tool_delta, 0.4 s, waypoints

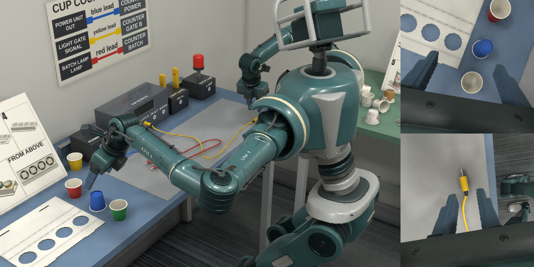R 195 871 1753, 15 96 24, 85 0 -52, 28. L -293 787 1175, -45 87 22, 44 0 90, 80. Base. Camera 940, -1 49 87, 100 2 0

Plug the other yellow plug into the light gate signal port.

R498494556500505502500 L500500500500500500500 B500500500
